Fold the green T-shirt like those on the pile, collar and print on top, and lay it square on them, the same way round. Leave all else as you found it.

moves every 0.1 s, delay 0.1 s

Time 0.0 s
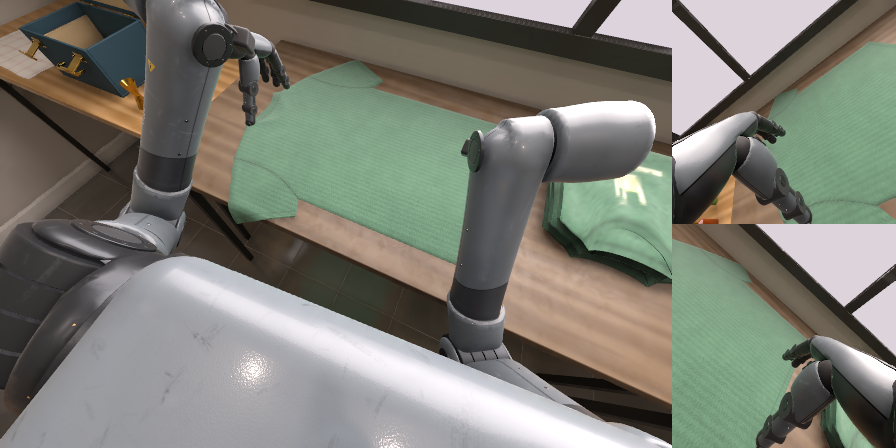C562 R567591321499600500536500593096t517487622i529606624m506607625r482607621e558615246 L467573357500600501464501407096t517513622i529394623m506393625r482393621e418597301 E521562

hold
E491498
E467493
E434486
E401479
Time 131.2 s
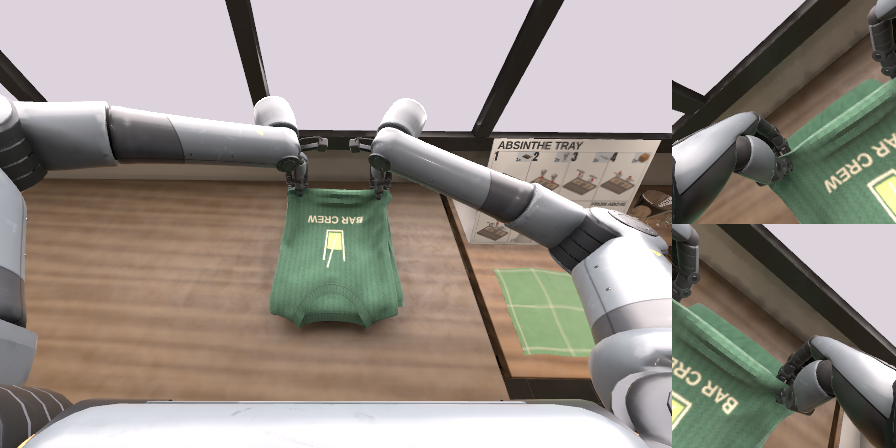C552 R528617369499594467502533594003t513537623i524556625m506557624r487554622e593573297 L476616370499595469498469405001t517455622i525437624m506437625r486441621e411535303 E500552

R500514514497500500500 L500514515497500500500
R500514513497501500500 L500513513497500500500
R501512513498500500500i499484493 L500512512498500500500
R501511513499500500500r500496498 L500512512498500500500
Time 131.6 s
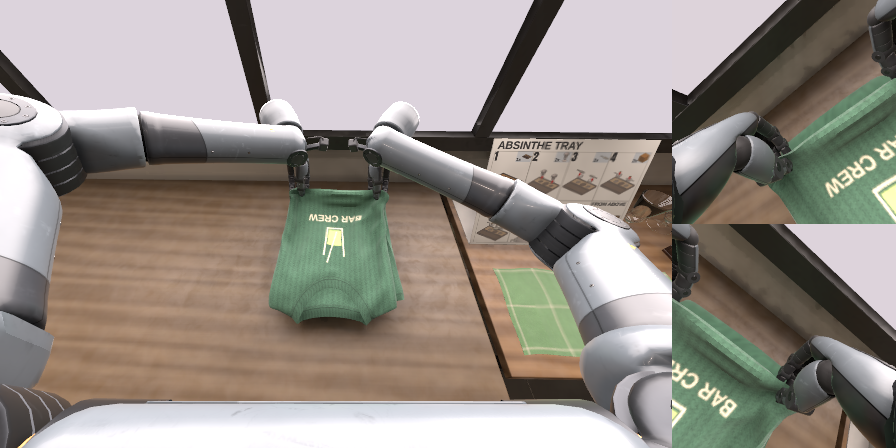C552 R529623375499593463502537593003t513537623i524556625m506557624r487552621e588574299 L476622375499593464497464407001t517455622i525437624m506437625r486441621e416540307 E500552

R500511512498500500500 L501511512498500500500e514505506
R501511510 L501510511498500500500e514505506
R501510510499500500500 L500509510
R500508509499500500500 L500508508499500500500
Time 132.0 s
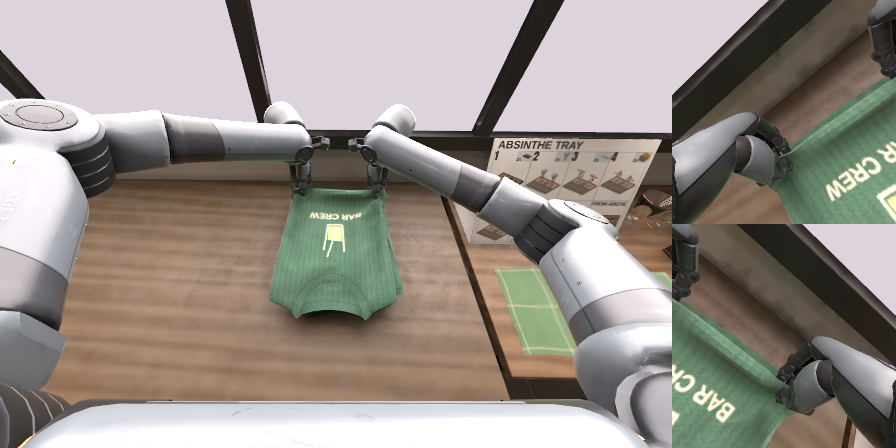C552 R529627379499592460502540592003t513537623i524556625m506557624r487552621e583574302 L476626380499592462497462408001t517455622i525437624m506437625r486441621e422543309 E500552

R500506507499500500500 L500507507499500500500
R500504504 L499505505
hold
L500499500
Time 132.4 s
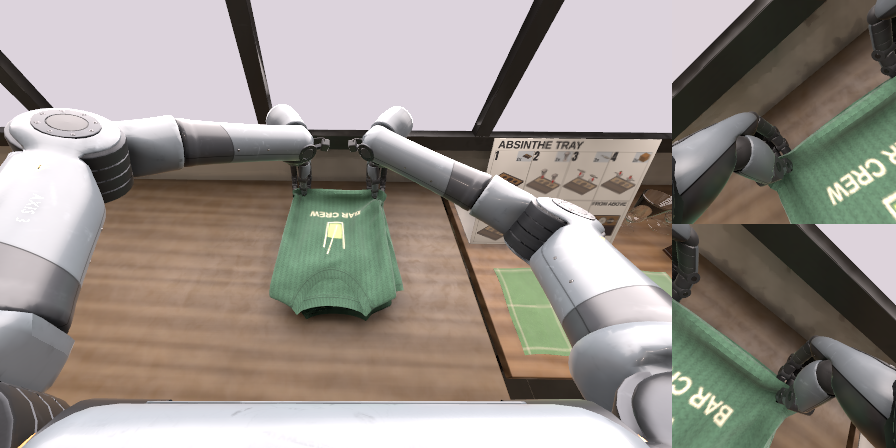C552 R529629381499591459502541591003t513537623i524556625m506557624r487552621e581574303 L476628382499592460497460408001t517455622i525437624m506437625r486441621e424545310 E500552

hold
hold
hold
R501501501 L500501501
R500502502499500500500 L500502502499500500500
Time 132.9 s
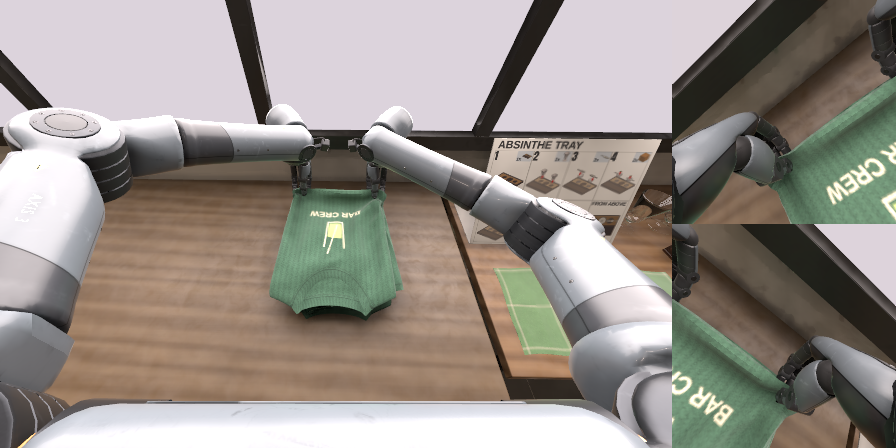C552 R529629381499591459502541591003t513537623i524556625m506557624r487552621e581574303 L476628382499592461497461408001t517455622i525437624m506437625r486441621e424545310 E500552

R500504502 L500503503
R500504503499500500500 L500504503499500500500
R500504503499500500500 L501505503
R500504503499500500500 L501505503499500500500
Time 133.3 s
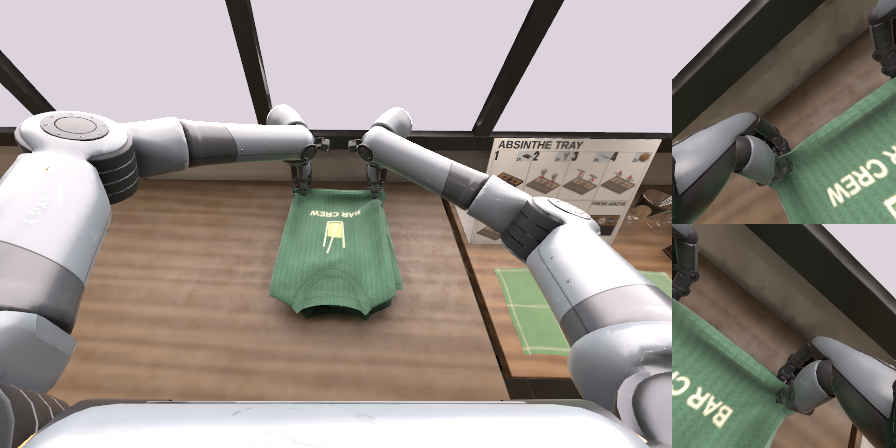C552 R529631382498591458502542591003t513537623i524556625m506557624r487552621e579574304 L476630383499591459497459409001t517455622i525437624m506437625r486441621e426547311 E500552

R500505503499500500500 L500505503499500500500
R500505503 L500504502499500500500
R500504502499500500500 L499504502
R500503502 L499503502499500500500
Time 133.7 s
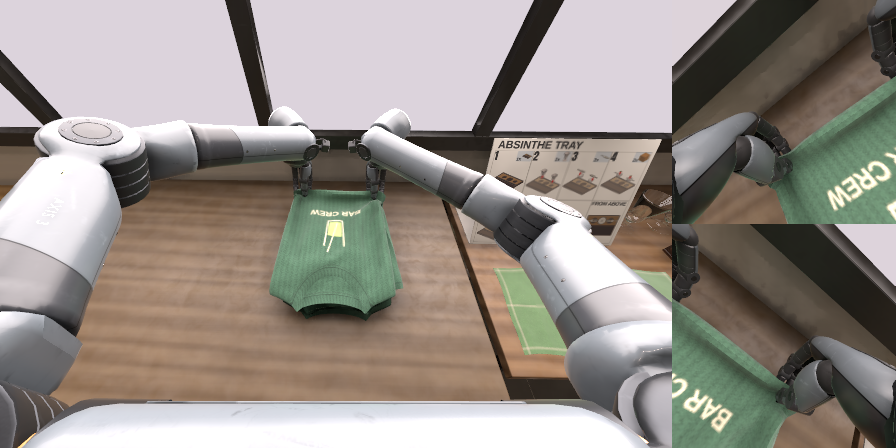C552 R529633384498590457502543590003t513537623i524556625m506557624r487552621e577574304 L477632384499591458497458409001t517455622i525437624m506437625r486441621e428549311 E500552

hold
hold
hold
L500500500
R500501501t507526489i499487494m500494497r500499499 L500500501t503481491i499511497m500507497r500499500
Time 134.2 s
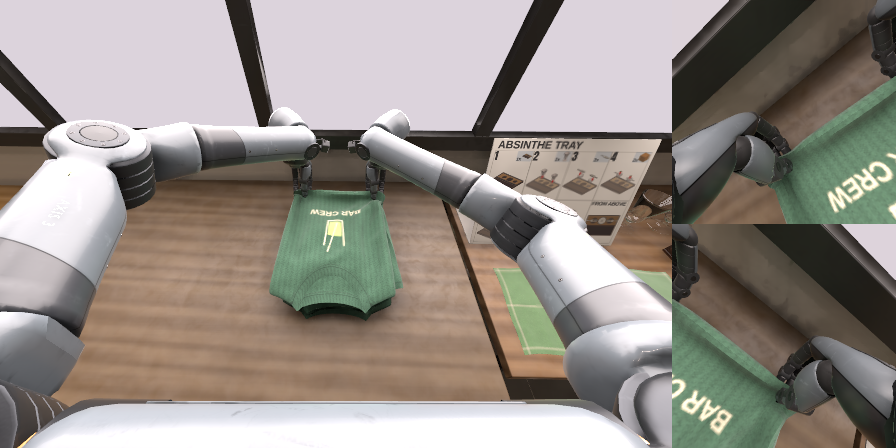C552 R529633384498590456502544590003t513537623i524556625m506557624r487552621e576574305 L476632385499590457497457410001t517455622i525437624m506437625r486441621e429549312 E500552

R500500503t505509496i500499498m500503499r499508500 L500500503t501498498i500502499m500500499r499493501
R500500504t504490500i501513500m500513500r498518500 L500500504501500500500t500518501i501493500m500492499r499487500
R500499504501500500500t504483500i502517500m500515500r499515500 L500499505t499525502i501489501m500489500r499487500
R500499504502500500500t503480501i502517500m500514500r499511500 L500499505502500500500t499526501i501488501m500489500r499491500
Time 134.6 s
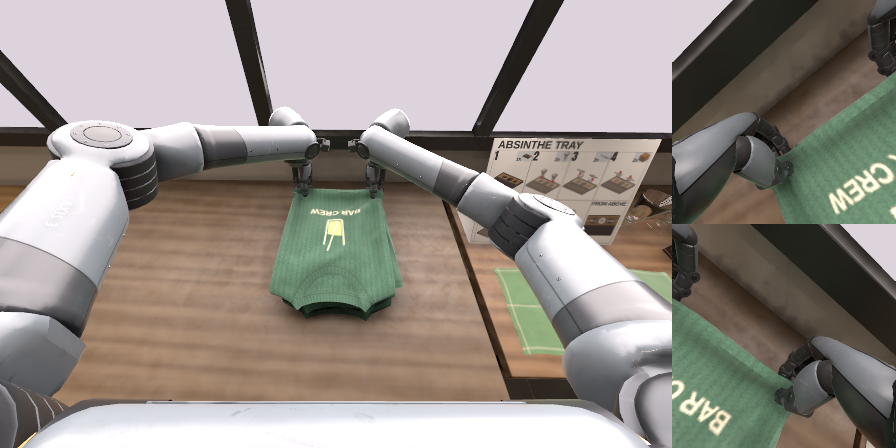C552 R529634385498590456502544590019t516531623i525566624m506568624r486567621e575574305 L476632386499591458498458409020t517468623i525432624m506431624r485430621e430550312 E500552

R500498504502500500500t501487500i501509500m500507500r499507500 L500499504502500500500t499514500i501494500m500495500
R500498504502500500500t500496500i500502500m500502500 L500498503502500500500t500504500i500499500m500499500
R499497504503500500500e502496500 L501498503503500500500
R500497504504500500500 L500497504504500500500
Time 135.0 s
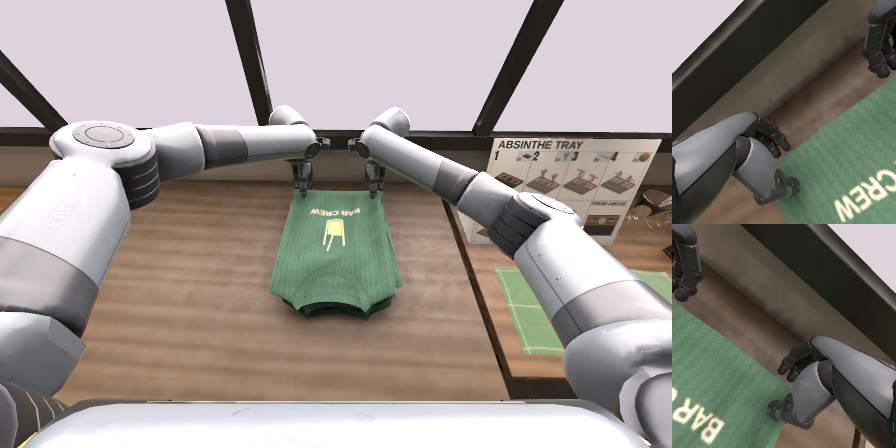C552 R529633387498591459502541591039t517519623i526574624m506575624r485573621e575574305 L476632388499592461497461408039t517482623i526426625m506426624r485426621e430550312 E500552

R500495504505500500500 L500496504505500500500t500499500
R501495503506500500500 L500494504506500500500
R500494503507500500500 L501493503507500500500
R501493502507500500500 L500492502507500500500
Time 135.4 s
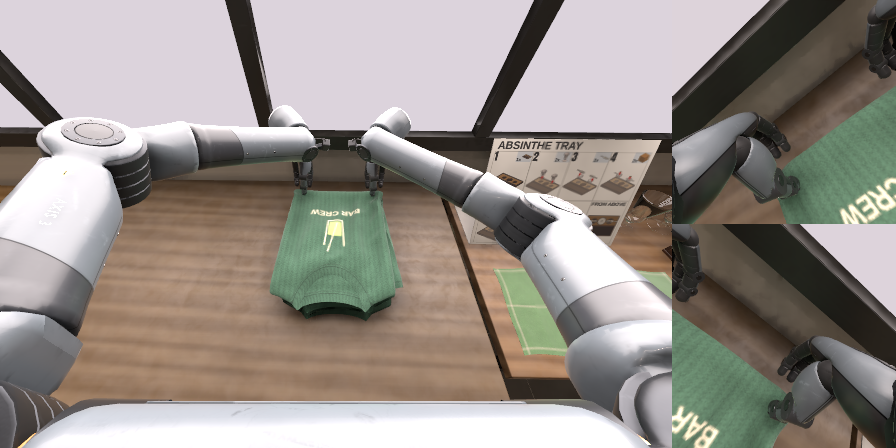C552 R529631389498595468502532595038t517520623i526574624m506574624r485574621e578574304 L477630390498595469497469405037t517480624i526426625m506426624r485426621e427548311 E500552

R501492500506500499500 L499492500506500500500
R500490498506500500500 L500490498506500499500
R500487497506500500500 L500488497506500499500
R500485496506500500500 L500485496505500500500
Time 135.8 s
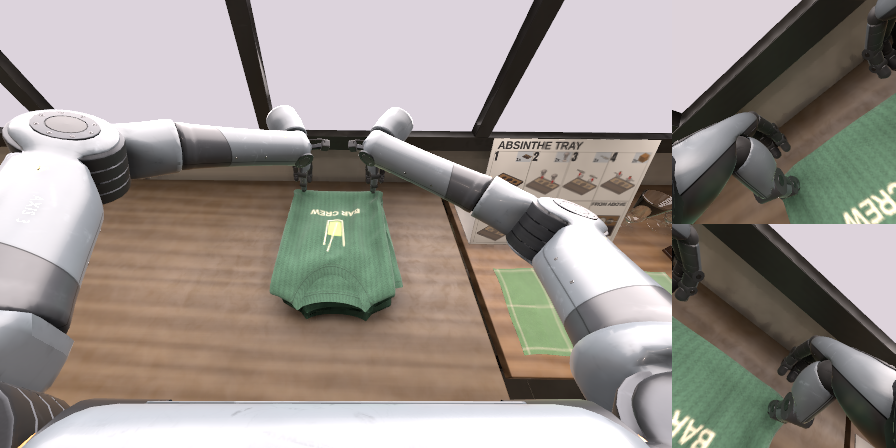C552 R529627389499597477502523597038t517520623i526574624m506574624r485574621e583574302 L476626390499598479497479402037t517480624i526426625m506426624r485426621e422544309 E500552

R500484495505500500500 L501484495505500500500e490486495
R500484495505500500500 L500484494506500500500
R500485494505500500500 L499485494506500500500
R499487492506500500500 L499487493505500499500
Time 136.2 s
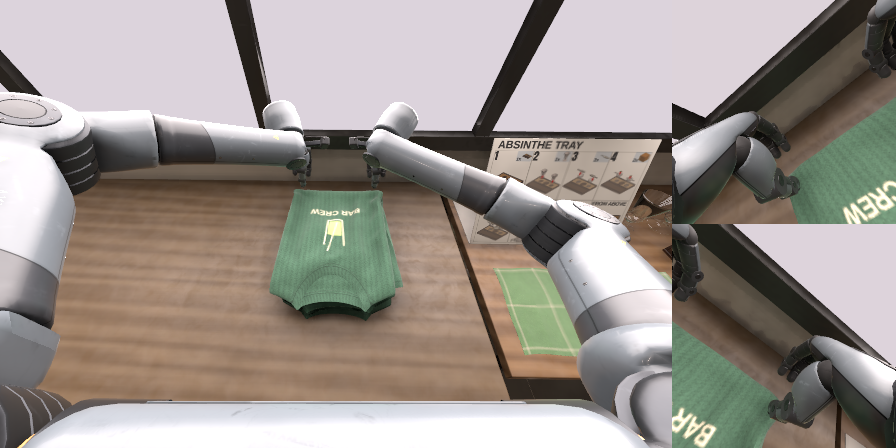C552 R529620387499599485502515599038t517520623i526574624m506574624r485574621e588573300 L476619388499599487497487401037t517480624i526426625m506426624r485426621e417539307 E500552

R499488491506500500500 L499488491505500499500
R499488490505500500500e512497494 L500488489505500500500
R500488488505500500500 L500489487505500500500
R500490486505500500500 L500490486506500500500
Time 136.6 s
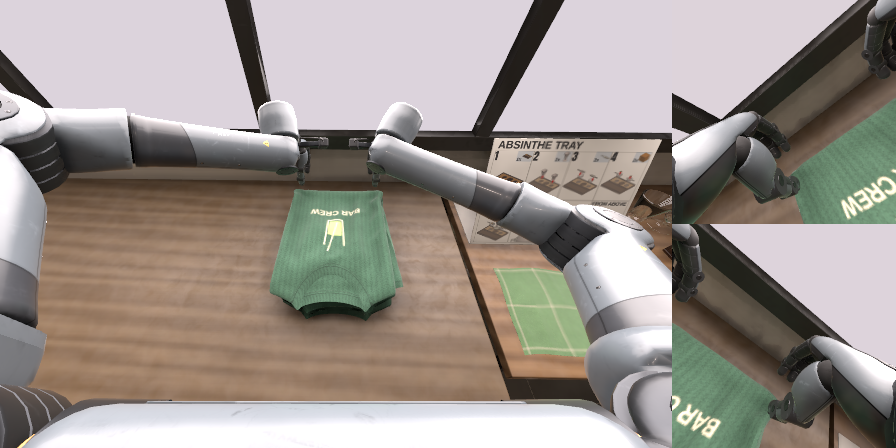C552 R529614383499600494502506600038t517520623i526574624m506574624r485574621e594573297 L476613384500600495497495400037t517480624i526426625m506426624r485426621e411536304 E500552

R500491484505500500500 L500491485506500500500
R500492488504500500500 L500493488504500500500
R500496494502500500500 L499497494
hold
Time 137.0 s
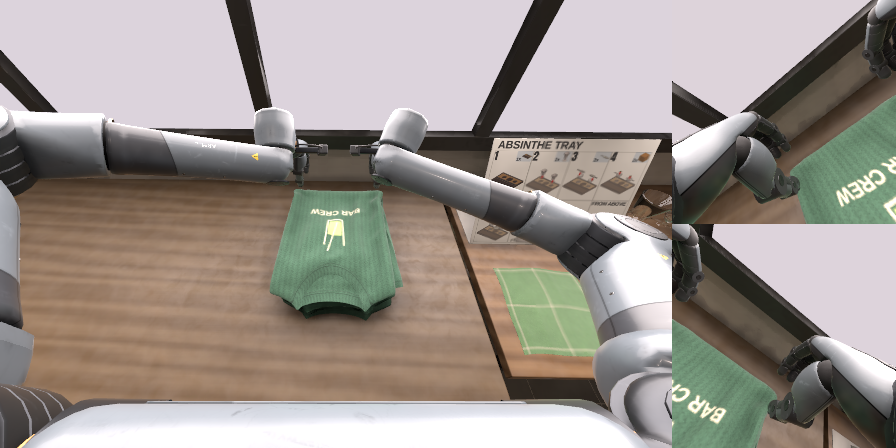C552 R529611379499600500502500600038t517520623i526574624m506574624r485574621e597573294 L476610379499600502497502400037t517480624i526426625m506426624r485426621e407535301 E500552

R500501501 L500501500
hold
hold
hold
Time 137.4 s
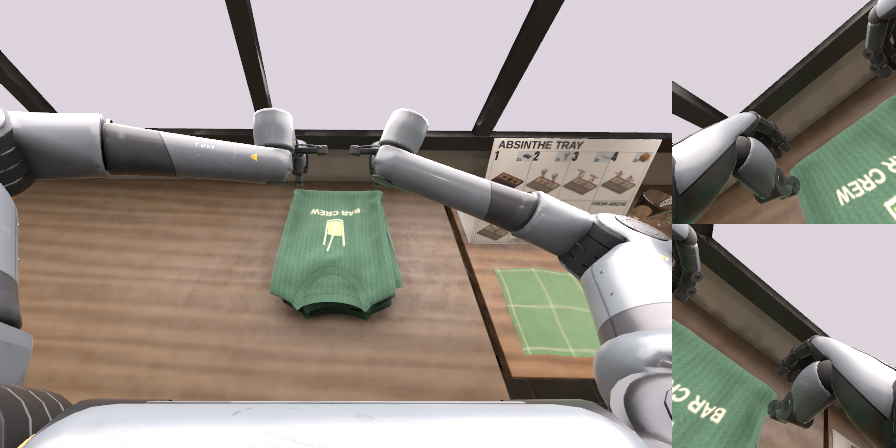C552 R529612379499600500502500600038t517520623i526574624m506574624r485574621e597573294 L476611379500600501497501400037t517480624i526426625m506426624r485426621e407535301 E500552

hold
hold
R503500494t500497500i500503500m500503500r500503500 L496500493500499500500t500503500i500497500m500497500r500497500
R507500487500501500500t500491500i501509500m500509500r499509500 L492499487t500508500i501492500m500492500r499491500
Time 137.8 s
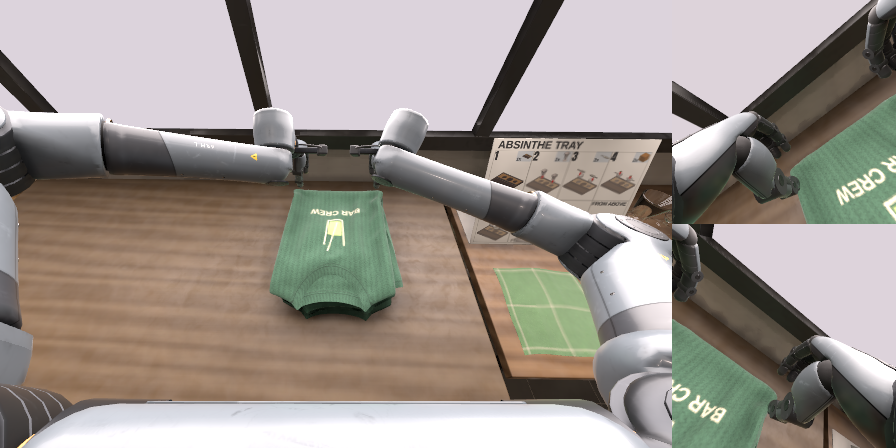C552 R529612378499600500502500600038t517519623i526574624m506575624r485574621e598573293 L476611378499600501498501400038t517481624i526426625m506426624r485426621e406535300 E500552

R510500481t500486500i501514500m500514500r499514500 L489499482500499500500t500514500i501487500m500486500r499486500e486495489
R511501479500501499500t500485500i501514500m500514500r499514500 L488500480500499500500t500515500i501485500m500485500r499485500e487494489
R512502478500502500500 L487502479500498500500
R512503478 L487503478500498500500
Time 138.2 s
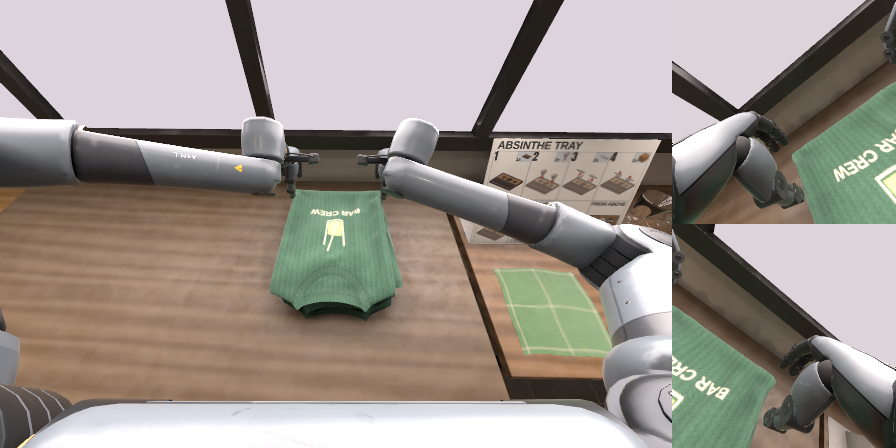C552 R534612369499600500504500600069t517504623i527589624m506590624r484590621e604574288 L471611370500600502500502400069t517496624i527410625m506410625r484410621e400534296 E500552

R513504476499501500500i500502500r500502500 L486504476499498500500
R513504475499502499500 L486504475499498500500
R513505474 L486505474500498500500
R513506474500502500500e517495480 L487506474500498500500
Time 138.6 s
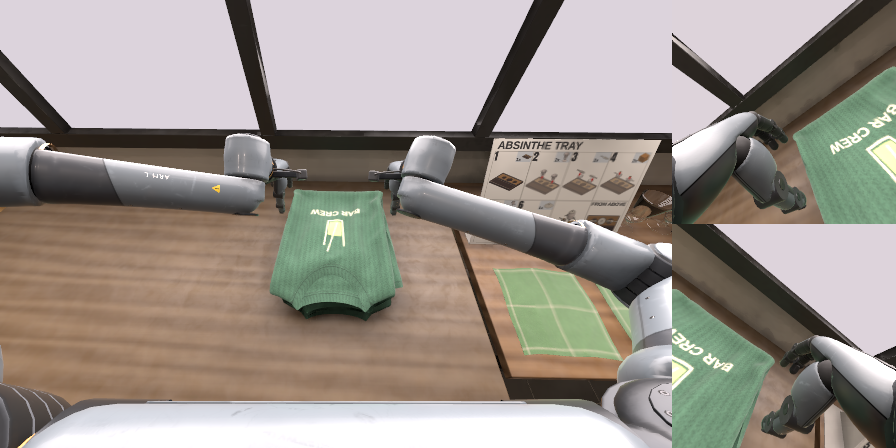C552 R539614359500600500507500600073t517502623i528591625m506591624r483591621e611574279 L465613359500600502503502400073t517498624i528409625m506409624r483408621e393534289 E500552

R512506474500502500500e517493480 L487507474499498500500
R512507474 L488507474499497500500
R511508475499502500500 L489507474500497500500e489499485
R510509475 L490509474500498500500
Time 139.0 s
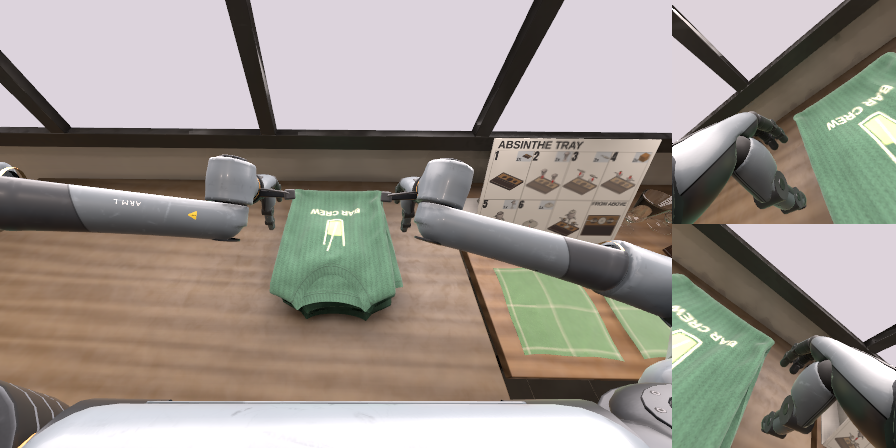C552 R545617347499600500510500600073t517502623i528591625m506591624r483592621e618571270 L459616348500600501507501400073t517498624i528409625m506409624r483408621e387534281 E500552

R509510475500501500500 L491509475500498500500
R510511474500501500500 L491511474
R510514474 L492514474
R508517475 L492518474
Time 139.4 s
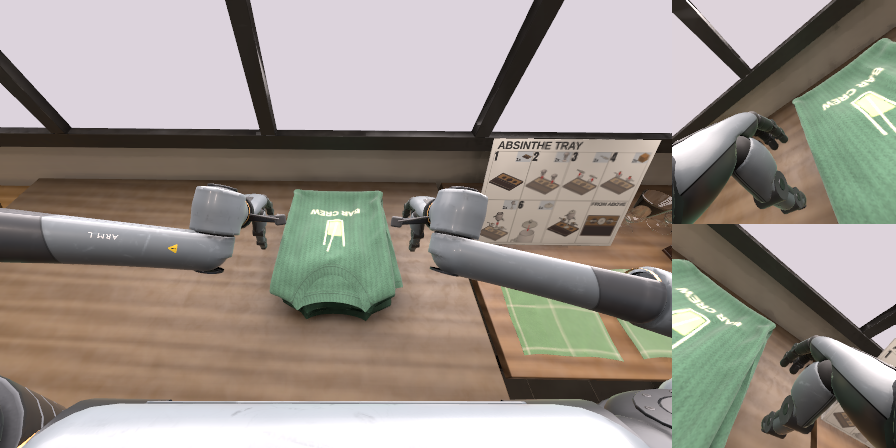C552 R549622336499600500511500599073t517502623i528591625m506591624r483592621e623569261 L455621337500600502509502400073t517498624i528409625m506409624r483408621e383536275 E500552

R507520477 L493520477
R505521480 L495521480
R504522486 L497522485
R502521491 L499521491e502507505
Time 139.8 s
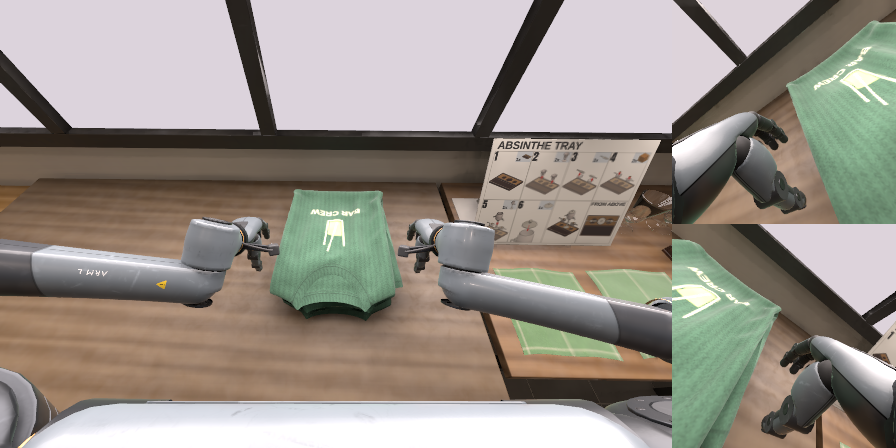C552 R551631328499600500511500599073t517502623i528591625m506591624r483592621e625569254 L453629328500600502509502400073t517498624i528409625m506409624r483408621e381541272 E500552

R501520495 L500521495e504508508
R500520498 L500520498
R499518499 L500519499
R498516499e497508501 L501516499
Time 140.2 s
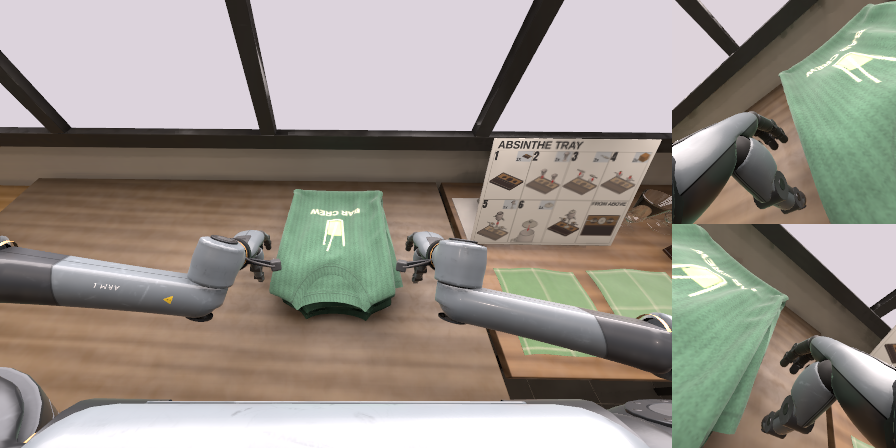C552 R551639326499600500511500599073t517502623i528591625m506591624r483592621e623574252 L453638327500600501509501400073t517498624i528409625m506409624r483408621e382544275 E500552

R499510499 L501509499
hold
L500500500
hold
